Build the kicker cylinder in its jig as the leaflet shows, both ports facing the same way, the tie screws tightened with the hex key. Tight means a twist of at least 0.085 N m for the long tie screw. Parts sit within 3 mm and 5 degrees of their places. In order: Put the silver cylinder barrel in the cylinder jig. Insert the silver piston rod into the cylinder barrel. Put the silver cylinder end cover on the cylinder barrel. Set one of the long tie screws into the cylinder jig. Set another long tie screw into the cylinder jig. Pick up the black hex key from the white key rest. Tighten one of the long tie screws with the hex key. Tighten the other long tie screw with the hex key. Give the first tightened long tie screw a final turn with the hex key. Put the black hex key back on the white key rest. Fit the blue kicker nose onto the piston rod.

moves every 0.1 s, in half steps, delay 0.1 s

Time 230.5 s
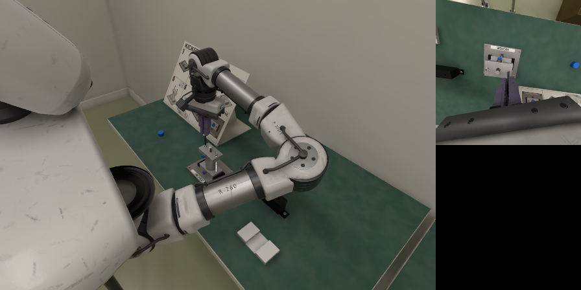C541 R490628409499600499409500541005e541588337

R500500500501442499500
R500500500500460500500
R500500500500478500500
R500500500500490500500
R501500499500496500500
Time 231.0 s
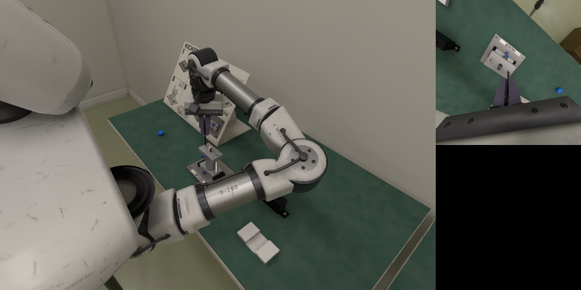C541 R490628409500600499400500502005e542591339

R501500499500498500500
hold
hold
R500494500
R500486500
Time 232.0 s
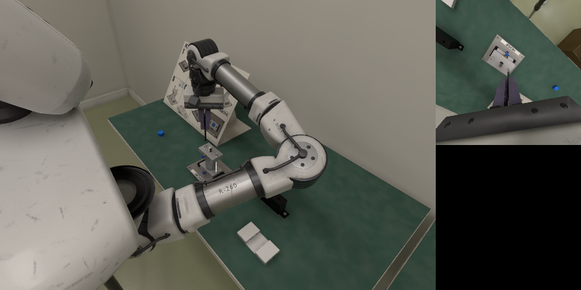C541 R491621409500600499400500503005e541588339

R512494486500526500500
R513498485500532500500e501484472
R513500485500532500500e499484470
R512502483500530500500e501490472
R513502485500530500500e499490473
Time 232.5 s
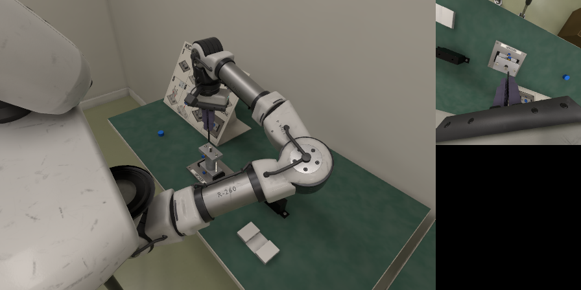C541 R494620405500600499404500528005e541585333

R513500485500532500500
R513500485499532501500
R512500483500532500500
R512502483500530500500
R512502483500530500500
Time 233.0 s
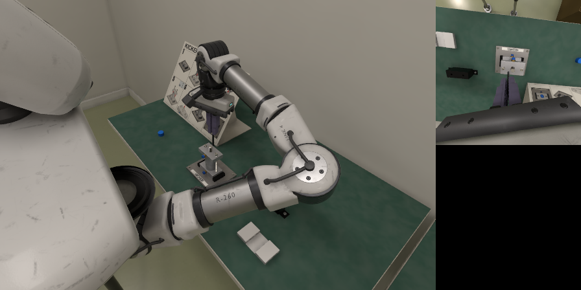C541 R497620401500600499417500556005e541582325

R512504486500530500500
R509512492500518500500
R504518496500506500500
R501518499
R500514500
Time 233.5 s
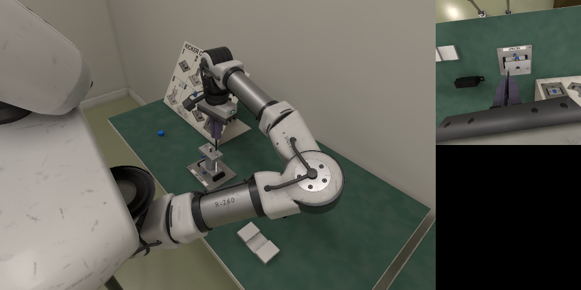C541 R499623398499600499428500569005e541581320

R500510500
R500508500
hold
hold
R500500500
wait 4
R500502500
R500504500
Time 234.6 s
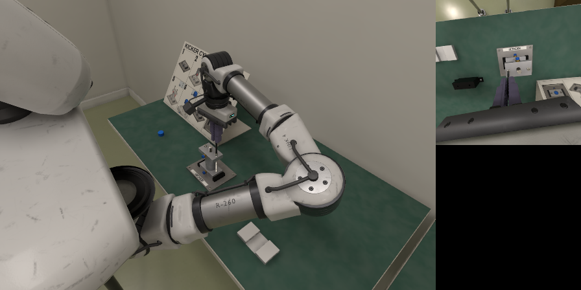C541 R499625398500600500427500569005e541583320

R500504500
R500504500
R500504500
R500504503
R500504503
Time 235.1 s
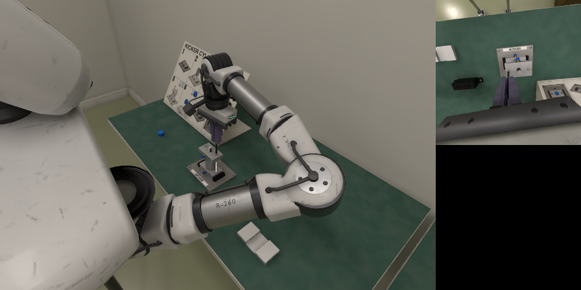C541 R499626398499600499427500569005e541583320

hold
hold
R501502501501526501500
R501502501501554501500
R500502500501576499500e495486491
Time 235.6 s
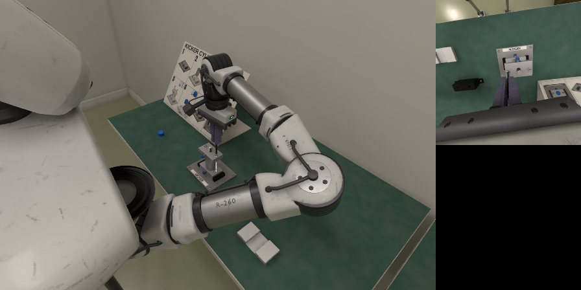C541 R500627398499600499433500574005e541582320

R500502500501592499500e497492494
R501502501500600500500e500500497
R501502501500600500500e497494497
R501502501500600500500e497496497
R500502500501600499500e501504499
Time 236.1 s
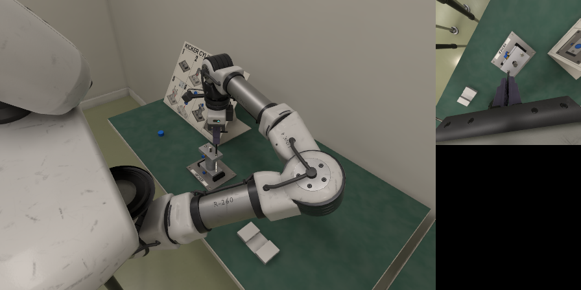C541 R500627398499600500510500599005e540580318

R500502500501600499500e500500497
R501502501500600500500e501502499
R501502501500602500500e501502499
R501502501500602500500e500502500
R500502500501600499500e501504499
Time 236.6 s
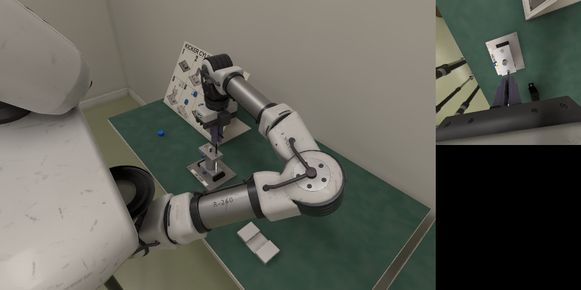C541 R500627398499600500587500549005e540580318

R500502500501600499500e499498499
R501502501500600500500e501502501
R501502501500600500500e501500501
R501502501500600500500e501502501
R500502500501602499500e501504501
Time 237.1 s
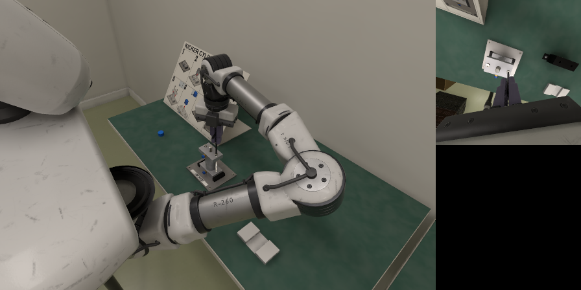C541 R500627398500600500591500458005e540580318

R500502500501602499500e499498499
R501502501500600500500e501502501
R501502501500600500500e497494500
R501502501500600500500e499498501
R500502500501600499500e499498499
